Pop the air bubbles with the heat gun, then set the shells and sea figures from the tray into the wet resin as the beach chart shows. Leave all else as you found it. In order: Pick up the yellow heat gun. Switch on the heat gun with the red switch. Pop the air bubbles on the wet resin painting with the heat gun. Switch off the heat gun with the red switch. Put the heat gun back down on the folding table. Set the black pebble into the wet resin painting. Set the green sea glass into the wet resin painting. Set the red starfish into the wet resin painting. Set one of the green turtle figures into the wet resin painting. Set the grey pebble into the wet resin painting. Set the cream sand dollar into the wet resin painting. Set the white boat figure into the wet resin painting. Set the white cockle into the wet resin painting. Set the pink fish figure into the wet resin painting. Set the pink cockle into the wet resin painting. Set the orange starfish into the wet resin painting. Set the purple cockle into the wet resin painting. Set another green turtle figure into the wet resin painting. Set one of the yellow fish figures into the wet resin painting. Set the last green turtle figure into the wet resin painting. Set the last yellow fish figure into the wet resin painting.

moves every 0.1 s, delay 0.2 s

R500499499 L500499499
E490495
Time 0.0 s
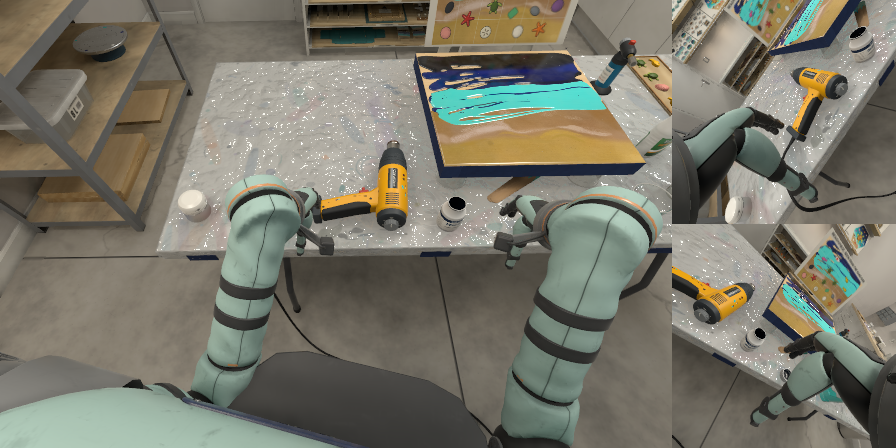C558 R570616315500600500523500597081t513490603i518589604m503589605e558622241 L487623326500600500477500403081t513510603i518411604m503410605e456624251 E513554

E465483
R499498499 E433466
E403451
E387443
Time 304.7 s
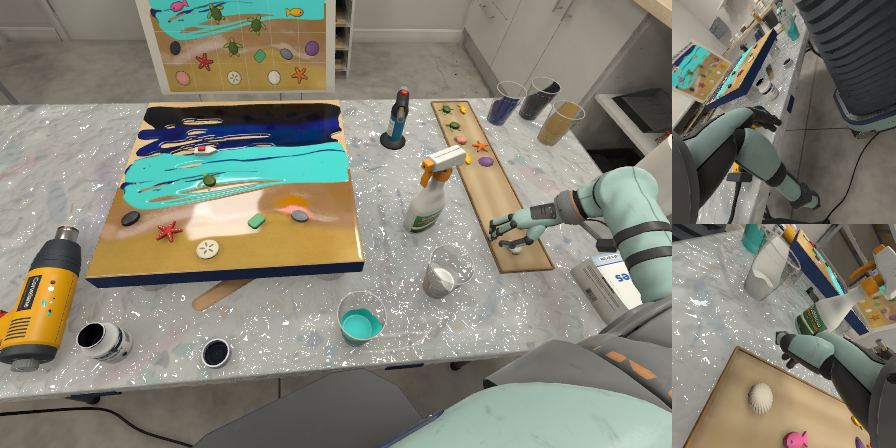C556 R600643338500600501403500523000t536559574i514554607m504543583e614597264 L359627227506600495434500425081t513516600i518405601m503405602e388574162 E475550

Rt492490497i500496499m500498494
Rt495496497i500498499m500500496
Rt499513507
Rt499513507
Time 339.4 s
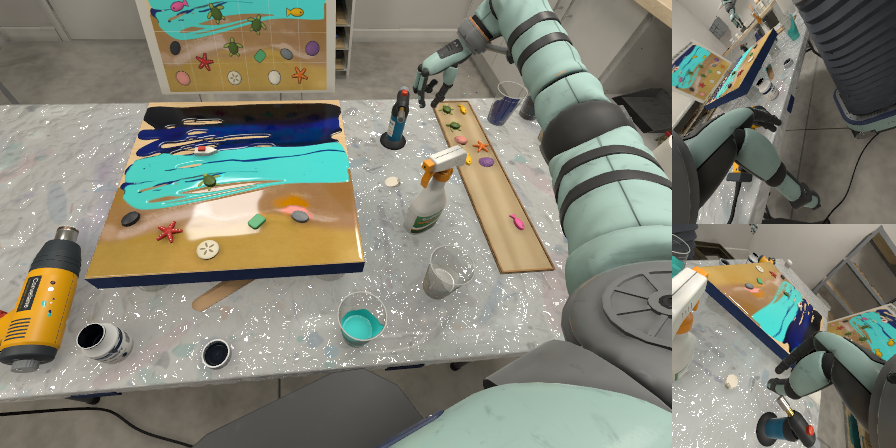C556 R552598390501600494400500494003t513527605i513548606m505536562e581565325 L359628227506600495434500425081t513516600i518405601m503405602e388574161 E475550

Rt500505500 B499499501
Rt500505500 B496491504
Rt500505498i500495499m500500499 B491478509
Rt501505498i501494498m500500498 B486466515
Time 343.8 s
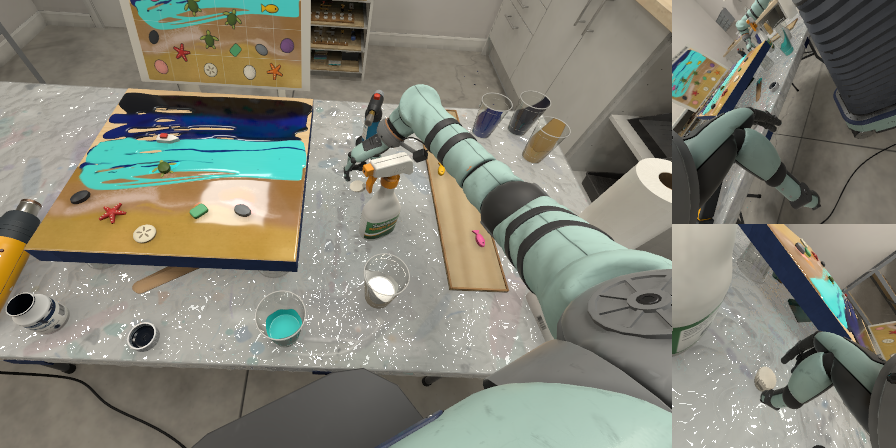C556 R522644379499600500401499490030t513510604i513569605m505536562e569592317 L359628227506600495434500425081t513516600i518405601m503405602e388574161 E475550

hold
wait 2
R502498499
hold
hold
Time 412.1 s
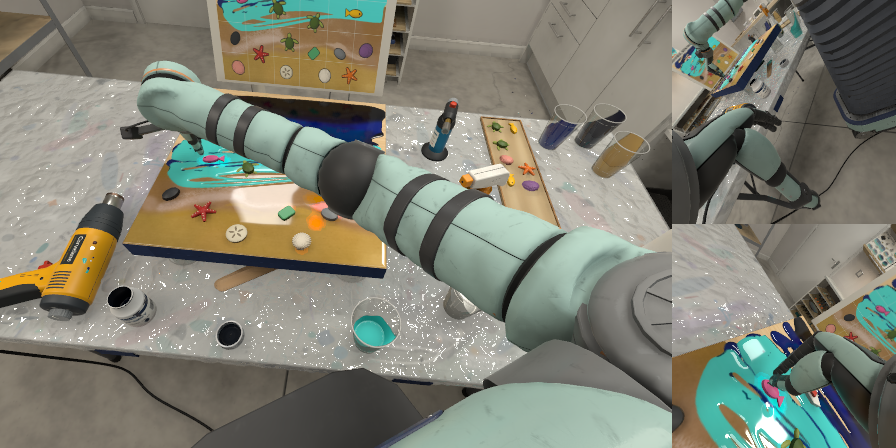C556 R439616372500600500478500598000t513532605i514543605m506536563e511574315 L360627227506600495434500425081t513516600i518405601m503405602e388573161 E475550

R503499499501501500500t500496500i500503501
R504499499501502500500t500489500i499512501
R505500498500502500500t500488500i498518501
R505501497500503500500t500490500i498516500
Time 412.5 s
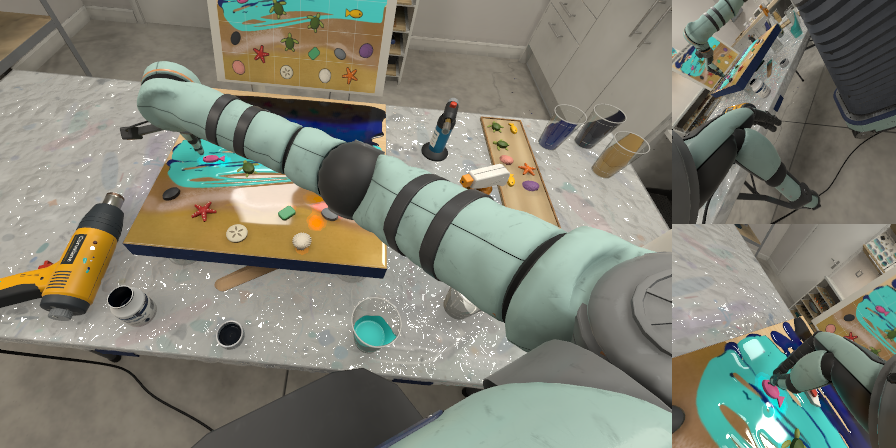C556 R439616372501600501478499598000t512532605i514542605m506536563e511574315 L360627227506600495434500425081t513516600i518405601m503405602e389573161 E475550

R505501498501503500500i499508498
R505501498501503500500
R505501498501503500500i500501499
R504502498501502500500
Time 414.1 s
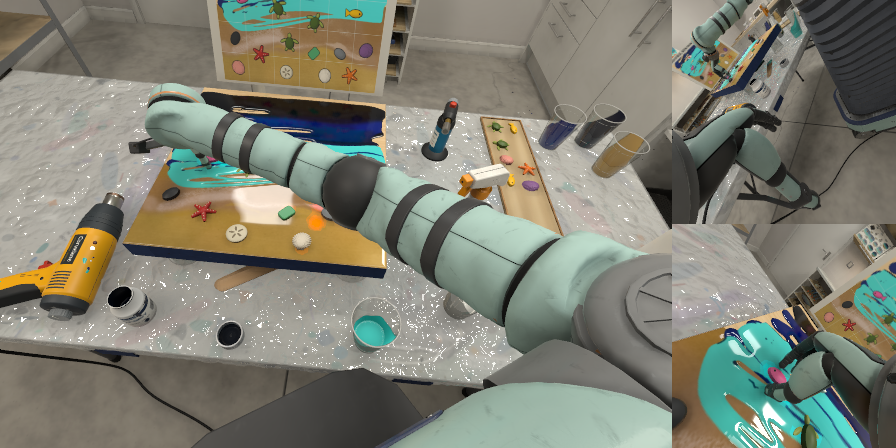C556 R442622371501600503486497599016t512519605i512560605m506537563e513578314 L360627227506600495434500425081t513516600i518405601m503405602e389573161 E475550

Rt500506499i500496500
R502498500i500495500
Rt500506500
Ri500495500
Rt500503500i500495500
Rt500504500i501495500
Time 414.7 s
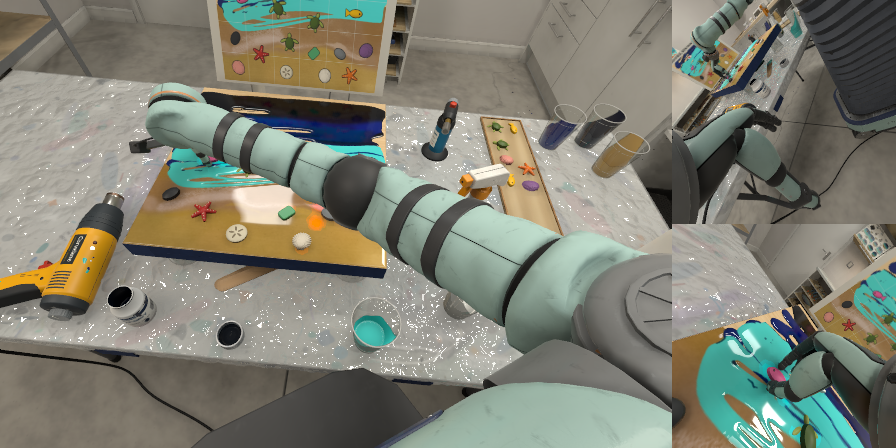C556 R442622371501600503486497599009t513524604i512556605m506537563e513578314 L360627227506600495434500425081t513516600i518405601m503405602e389573161 E475550

Rt500505500i501495500
Rt500503499i500497499m500500499
Rt500504498i500496498m500500497
hold
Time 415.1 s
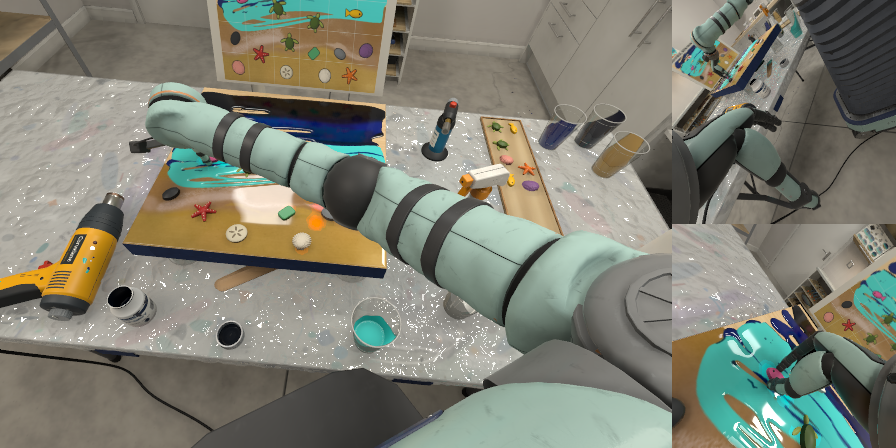C556 R442622371501600503486497599005t513527605i513552606m506537563e513578314 L360627227506600495434500425081t513516600i518405601m503405602e389573161 E475550

Rt501506499i501495499m500500497
Rm500500497
hold
hold
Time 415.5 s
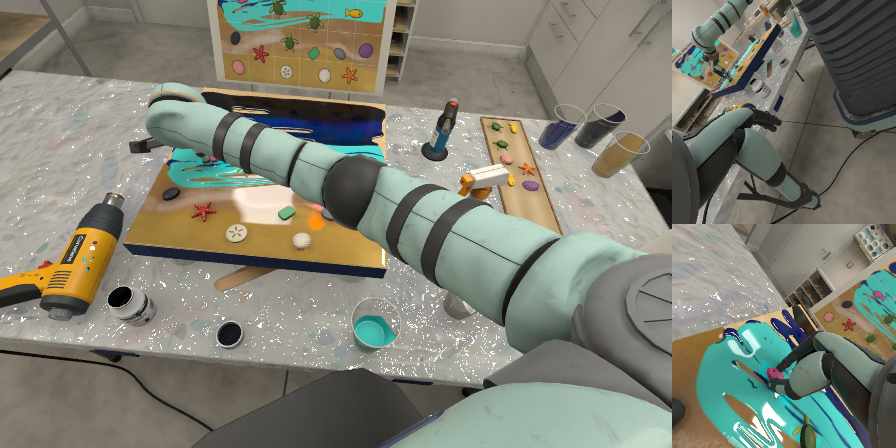C556 R442622371501600503486497599004t513527605i513552605m506537559e513578314 L360627227506600495434500425081t513516600i518405601m503405602e389573161 E475550

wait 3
R502498499
R503498499
hold
hold
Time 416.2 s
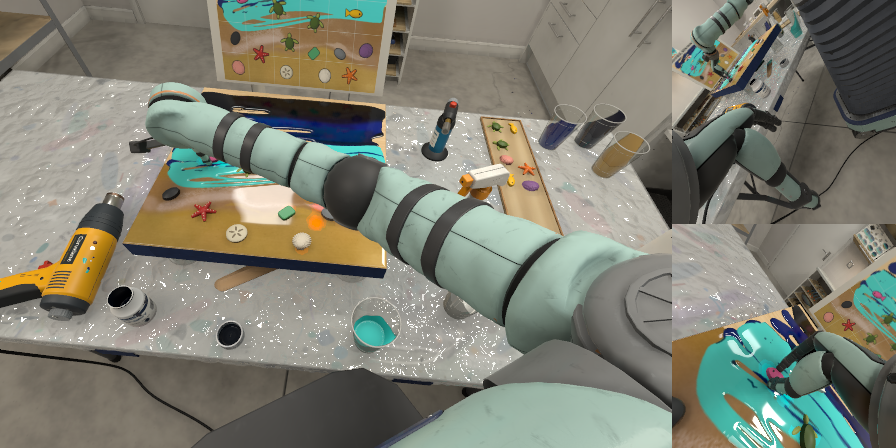C556 R442622371501600503486497599004t513527605i513552606m506537558e513578314 L360627227506600495434500425081t513516600i518405601m503405602e389573161 E475550

R502497499
R501496499t500504499
R500496499
R499496500500498501500t500503499i500496499
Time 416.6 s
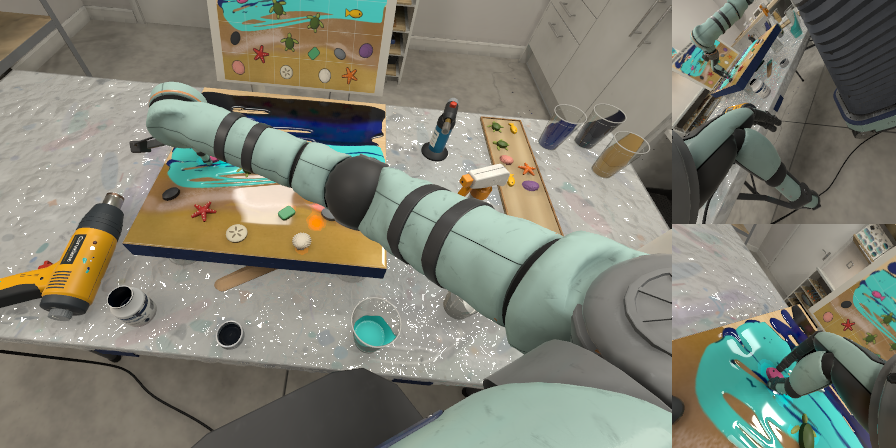C556 R442621371501600503486497599004t513527605i513552606m506537558e513578314 L360627227506600495434500425081t513516600i518405601m503405602e389573161 E475550

R498497500500497501500m500500501
R497497499500497500500
R497497499500497500500
R496498499500497500500
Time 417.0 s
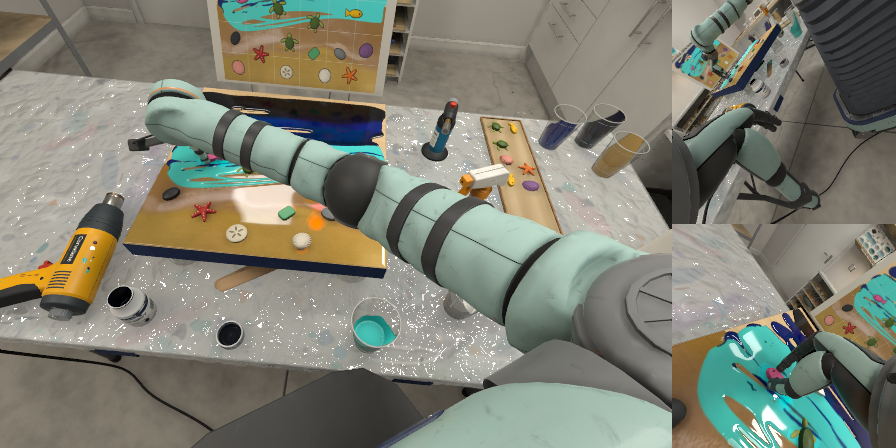C556 R441620371501600503483497598005t513527605i513552606m506537558e512577314 L360627227506600495434500425081t513516600i518405601m503405602e389573161 E475550

R497499499500497500500
R498500499500497500500
R499500499
R501500499m500500501
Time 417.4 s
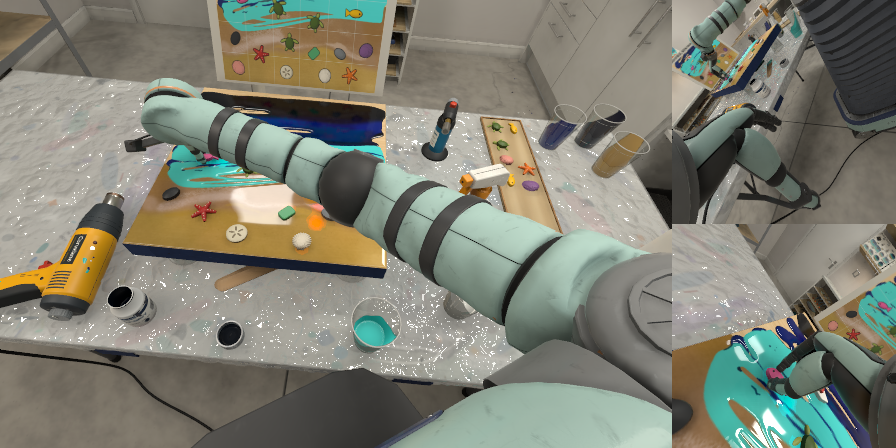C556 R439621371501600503479497598005t513527605i513552606m506537559e511576314 L360627227506600495434500425081t513516600i518405601m503405602e389573161 E475550

R501500500
hold
hold
R502498499
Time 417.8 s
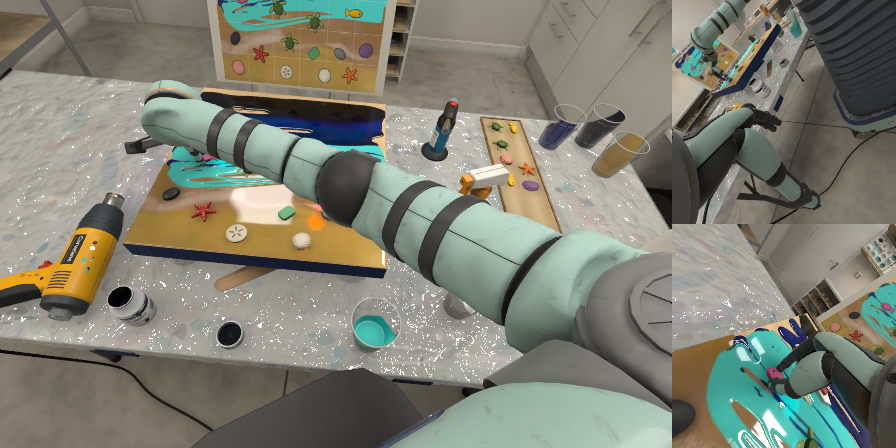C556 R438622371501600503478498598005t513527605i513552606m506537559e511576313 L360627227506600495434500425081t513516600i518405601m503405602e389573161 E475550

Rt500502499i500498499
Rt500501500i500499500
Rt500499500i500501500
Rt500499500i500501500
Rt500498500i500502500
Rt500497500i500503500
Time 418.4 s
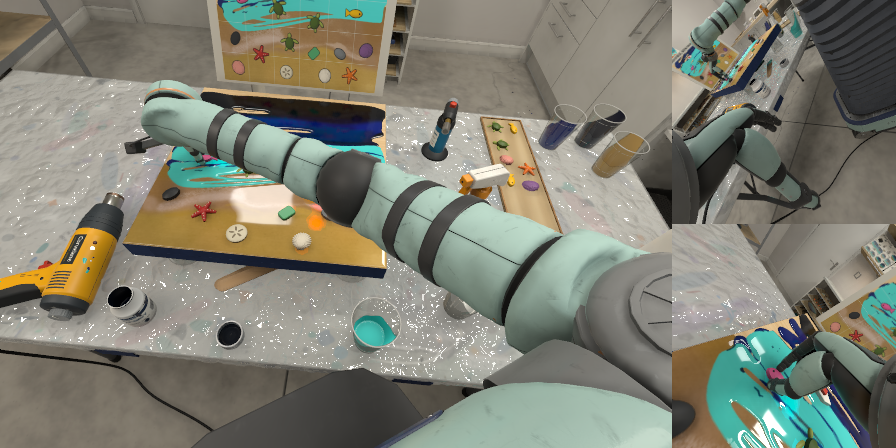C556 R438621371501600503478498598006t513526605i513553606m506537559e511576313 L360627227506600495434500425081t513516600i518405601m503405602e389573161 E475550

Rt500495500i500505500
Rm500500502
Rt500498500
hold
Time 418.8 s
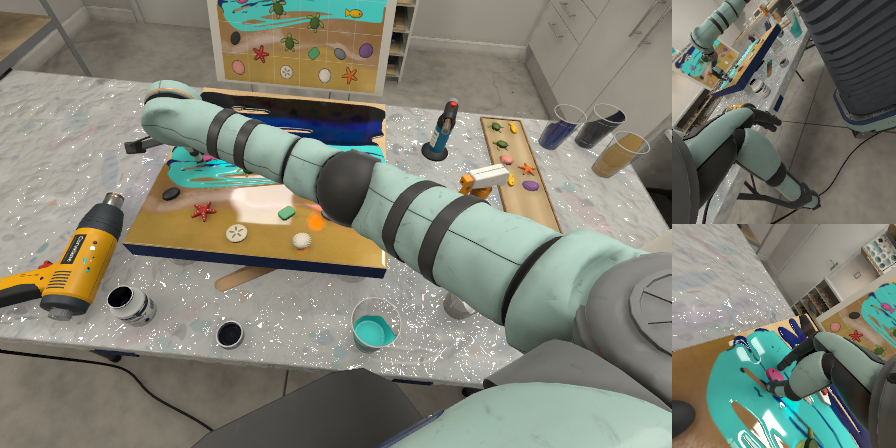C556 R438621371501600503478498598012t512522605i513557606m506537560e511576313 L360627227506600495434500425081t513516600i518405601m503405602e389573161 E475550

Rm499500501
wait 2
R503491499t501499500
R507484499499500500500
R515480498t500499500
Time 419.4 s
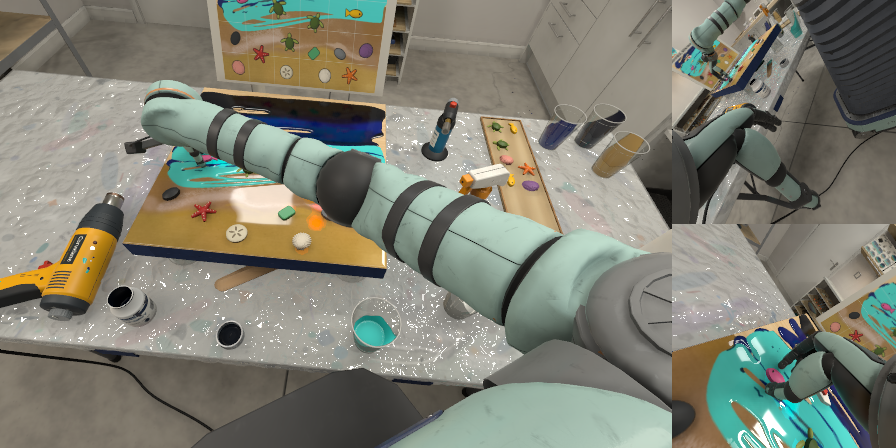C556 R438621371501600503478498598014t512521605i513558606m505537562e511576314 L360627227506600495434500425081t513516600i518405601m503405602e389573161 E475550

R524477497500499500500
R534476496501498500500e534514512
R541476496502498501500
R545477496502499501500
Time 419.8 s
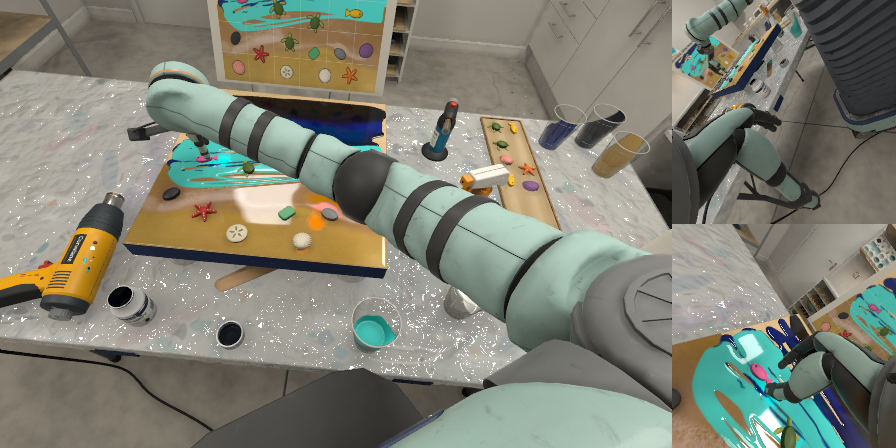C556 R446612370500600503477497597015t513520605i513558606m505537562e522581318 L360627227506600495434500425081t513516600i518405601m503405602e389573161 E475550

R547479496502499500500
R547479496502498500500
R547479497502498500500
R548481497502499500500e537505502
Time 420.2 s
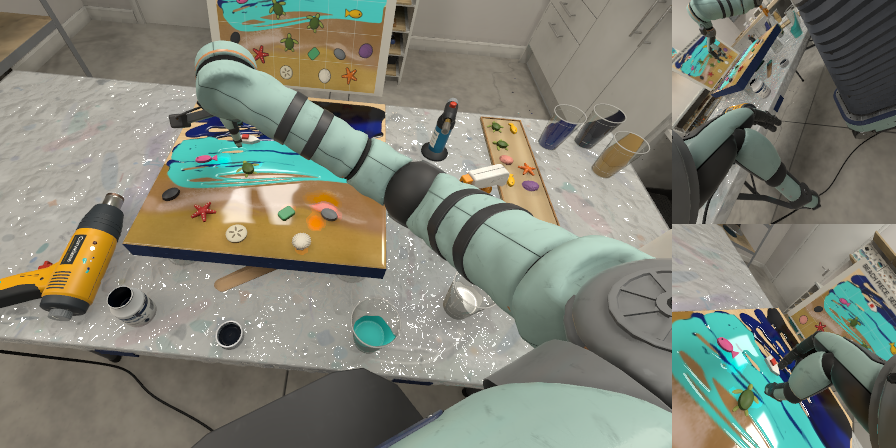C556 R465603369498600507475493596015t513520605i513558606m505537562e540588320 L360627227506600495434500425081t513516600i518405601m503405602e388574161 E475550

R550483496502499500500
R551485496502499500500
R550487497502499500500
R548488497502499500500
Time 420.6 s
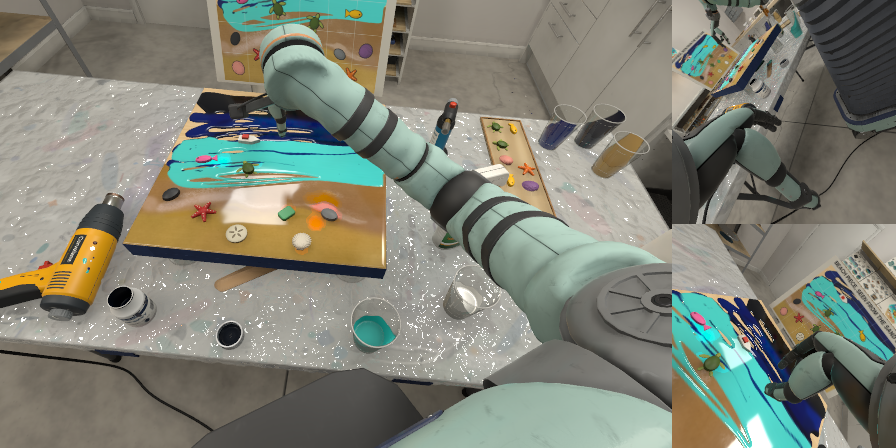C556 R486595367497599511472488595015t513520605i513558606m505537562e558591319 L359627227506600495434500425081t513516600i518405601m503405602e388574161 E475550

R548488496502499500500
R549487496502499500500
R550486496502499501500
R551489496
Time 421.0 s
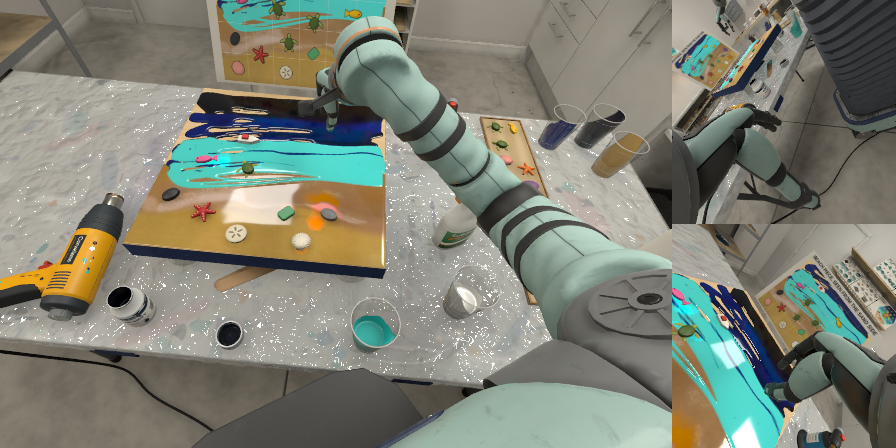C556 R507590366496599515471484594015t513520605i513558606m505537562e576591315 L359627227506600495434500425081t513516600i518405601m503405602e388574161 E475550

R551492496501500500500
R552494496501499500500e537500476
R552496495501499500500
R551497496
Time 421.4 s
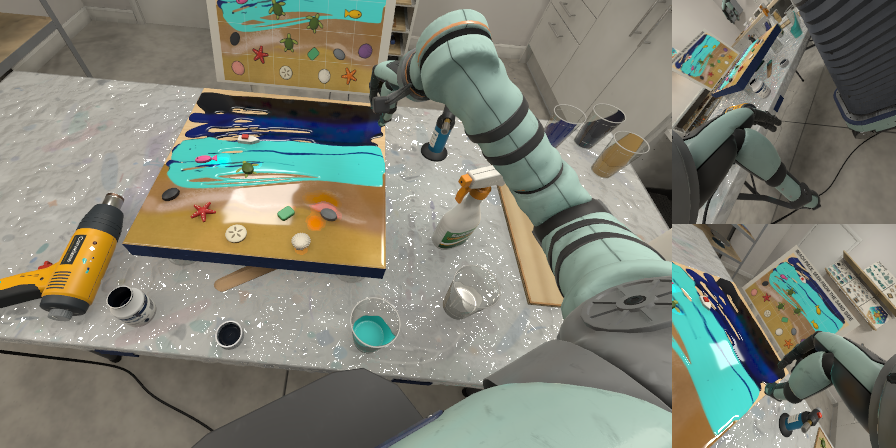C556 R526586364495598518470481594015t513520605i513558606m505537562e590590309 L359627227506600495434500425081t513516600i518405601m503405602e388574161 E475550

R550498497500500500500e524504471
R550498497501499500500
R550497496
R551497494e515504473
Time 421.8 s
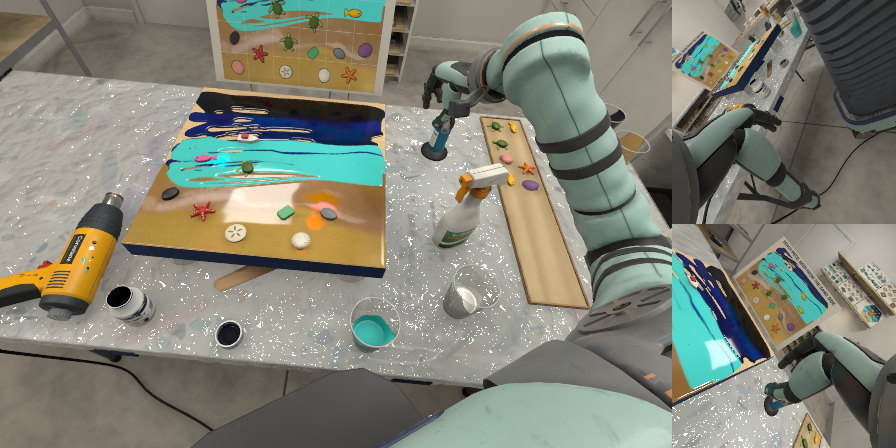C556 R548584363494598519469480593015t513520605i513558606m505537562e603591296 L359627227506600495434500425081t513516600i518405601m503405602e388574161 E475550

R552498491500500500500
R550499489
R549500486499499499500e510503475
R549502484498499499500
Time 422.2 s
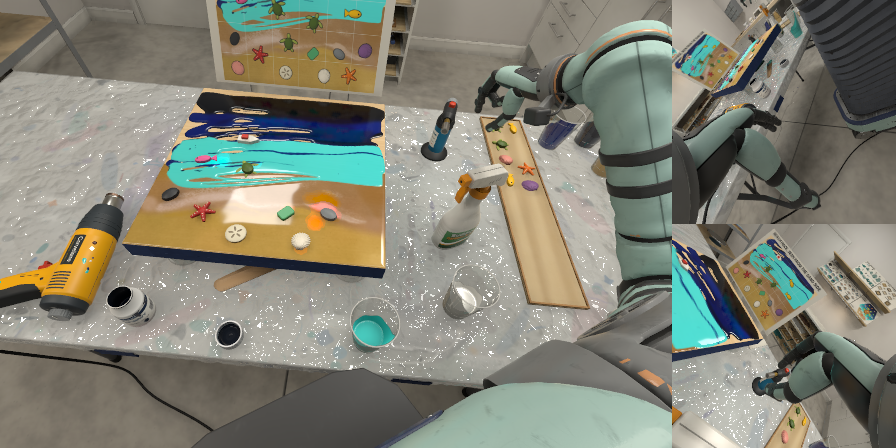C556 R570583360493598520468479592015t513520605i513558606m505537562e610593283 L359627227506600495434500425081t513516600i518405601m503405602e388574162 E475550

R548504482
R545508479498500499500e505504474
R541512476497500499500
R536517472497499499500
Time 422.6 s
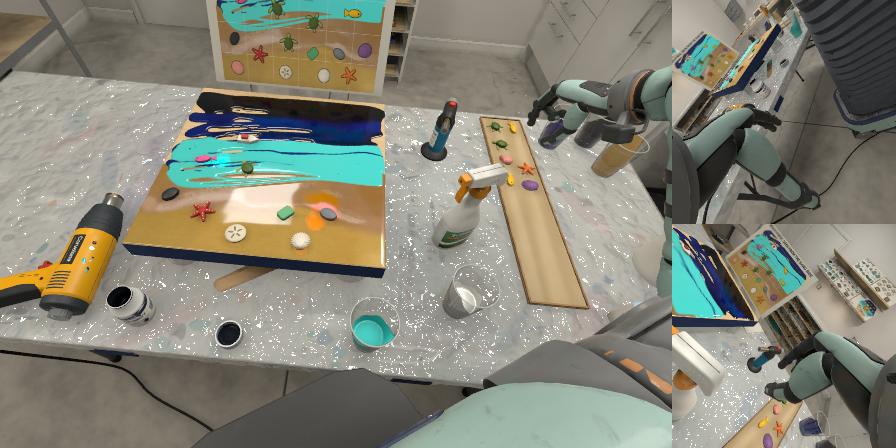C556 R593585352493598519466480592015t513520605i513558606m505537562e614595269 L359627227506600495434500425081t513516600i518405601m503405602e388574162 E475550

R532521469497499499500e497510469
R530523468496500499500
R528525468496500498500e493509471
R527527467496499498500
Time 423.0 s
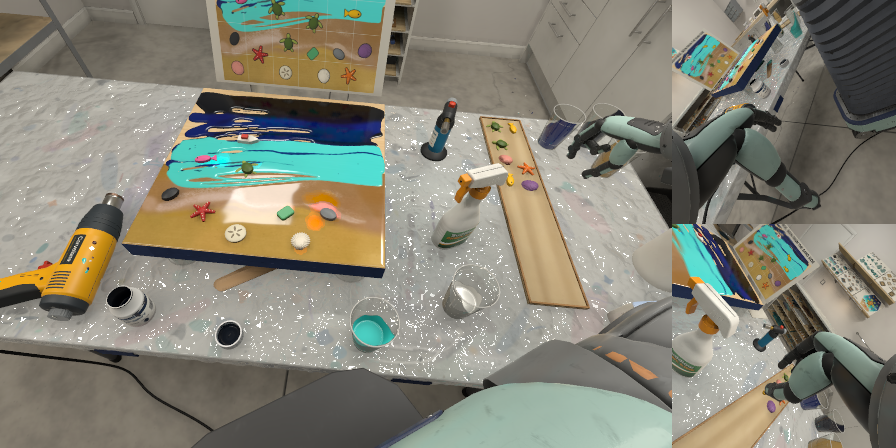C556 R607592341494599515465484592015t513520605i513558606m505537562e613598259 L359627227506600495434500425081t513516600i518405601m503405602e388574162 E475550

R525528468496499499500
R520532469496500499500e485513476
R513536471496500499500
R506539474496499498500
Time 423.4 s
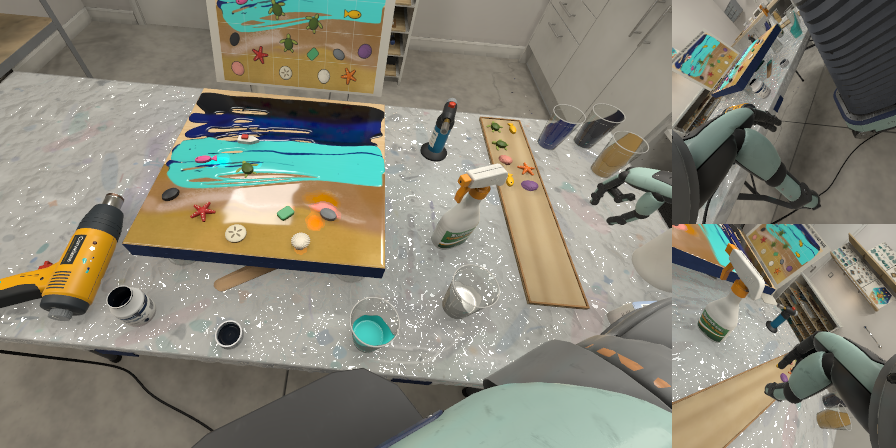C556 R619606325496599510464490593015t513520605i513558606m505537562e607604244 L359627227506600495434500425081t513516600i518405601m503405602e388574162 E475550

R502540475496499498500e473517484
R500541475496499499500
R500541477497500499500
R500538482497500499500e474514494
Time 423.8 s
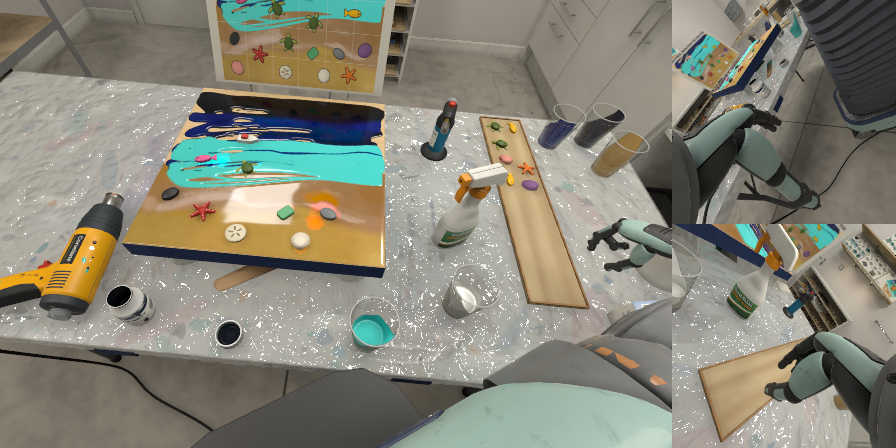C556 R622621314498600505463495593015t513520605i513558606m505537562e599610237 L359627227505600495434500425081t513516600i518405601m503405602e388574162 E475550

R499532487
R499524493498500499500
R500516498
R500508500
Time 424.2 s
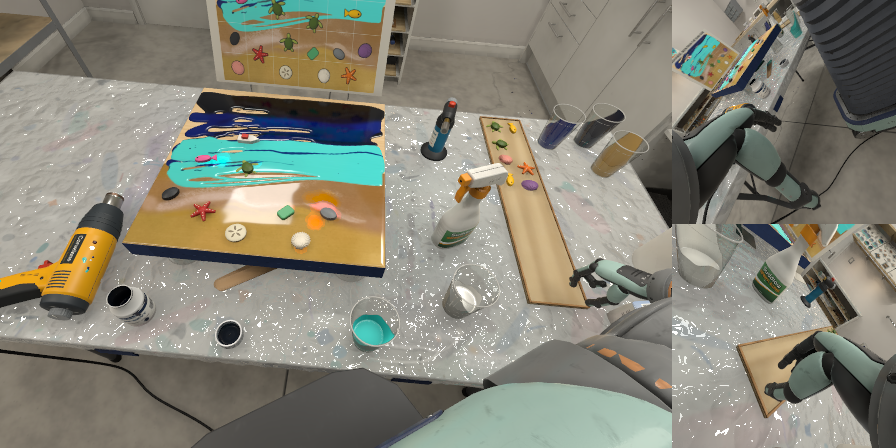C556 R622640305499600501462499593015t513520605i513558606m505537562e586616234 L359627227506600495434500425081t513516600i518405601m503405602e388574162 E475550

R500502500
hold
hold
hold
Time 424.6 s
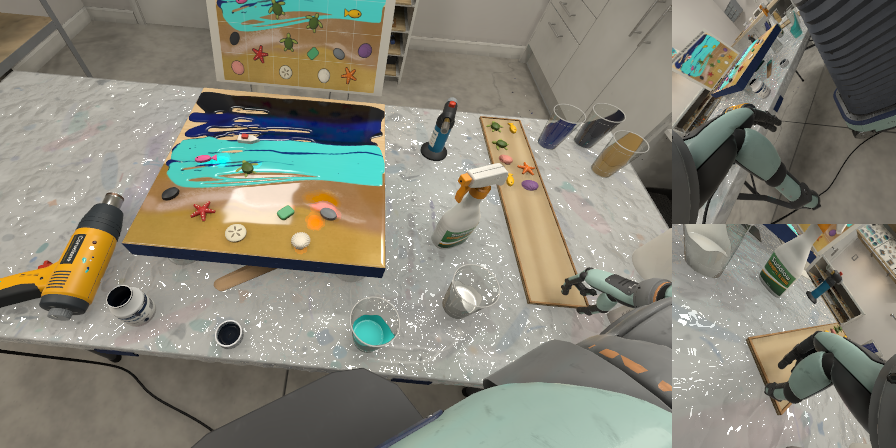C556 R621643305500600500462500593015t513520605i513558606m505537562e585617234 L359627227506600495434500425081t513516600i518405601m503405602e388574162 E475550

hold
R500499501
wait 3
R500500500
R500501499
R500502498
R500503498
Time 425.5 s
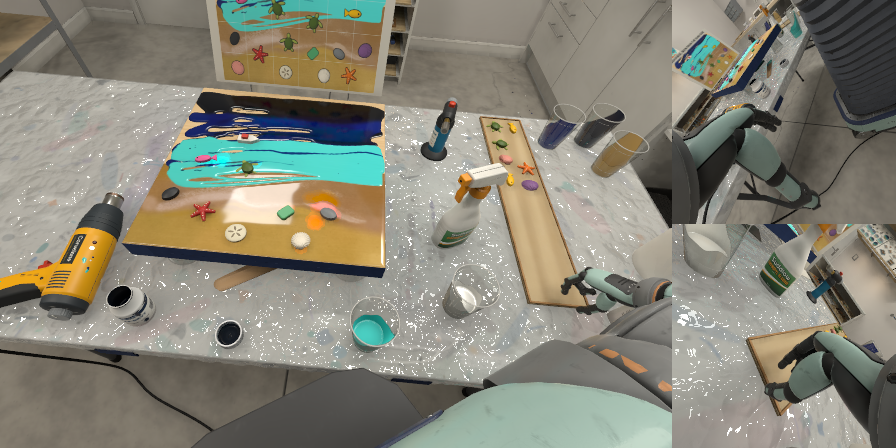C556 R621643305500600500462500593015t513520605i513558606m505537562e585617234 L359627227506600495434500425081t513516600i518405601m503405602e388574162 E475550

R500504498
R499504498
R499504498e494503502
R499504499500499500500
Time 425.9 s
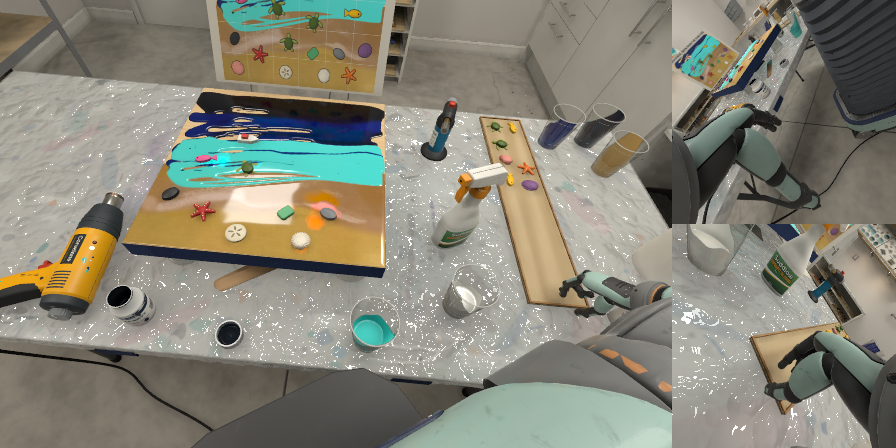C556 R621645304500600500462500593015t513520605i513558606m505537562e584617234 L359627227506600495434500425081t513516600i518405601m503405602e388574162 E475550

R500503499
R501503499
R501503499
R500502499
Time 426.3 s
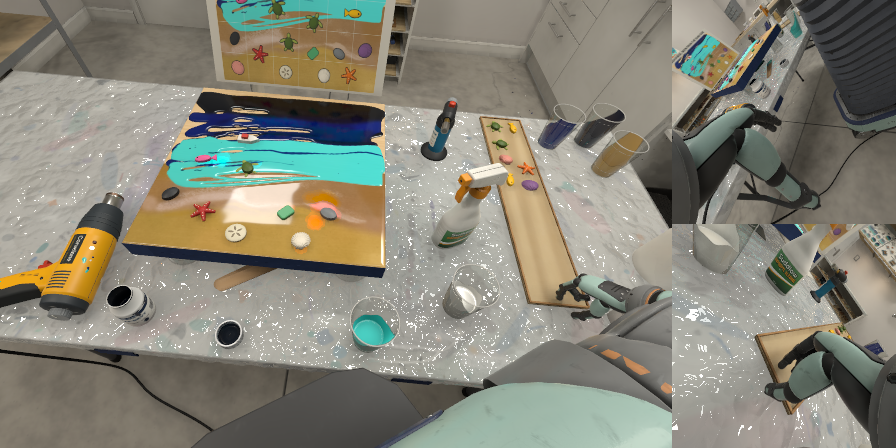C556 R621647303500600500461500592015t513520605i513558606m505537562e582618235 L359627227506600495434500425081t513516600i518405601m503405602e388574162 E475550

hold
hold
hold
R500499499
R500499498
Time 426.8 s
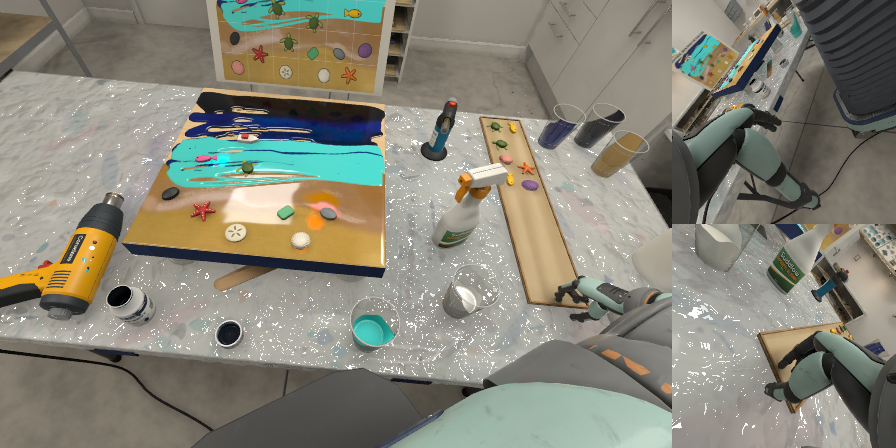C556 R620648303500600500461500592015t513520605i513558606m505537562e581619235 L359627227506600495434500425081t513516600i518405601m503405602e388574162 E475550

R500499497
R500499495
R500500494
R501500494
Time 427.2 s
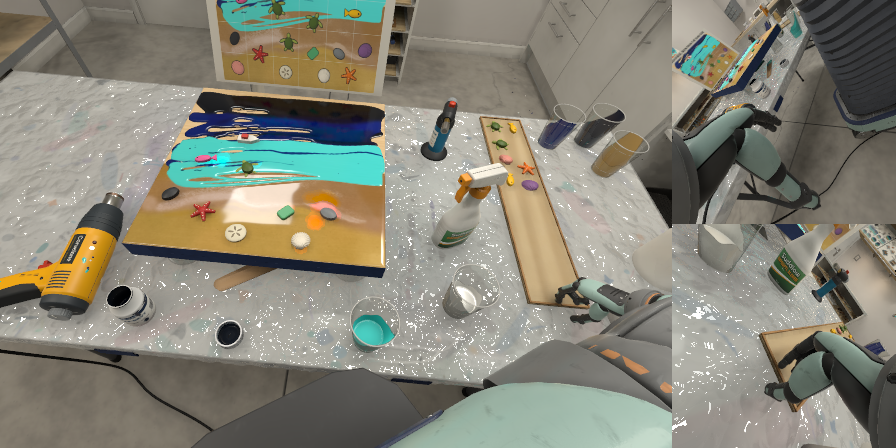C556 R620648302500600500461500592016t513520605i513559606m505537562e581618234 L359627227506600495434500425081t513516600i518405601m503405602e388574162 E475550

R501499494
R500500494i500498499
R500500494i500498499
R500499494i500497499
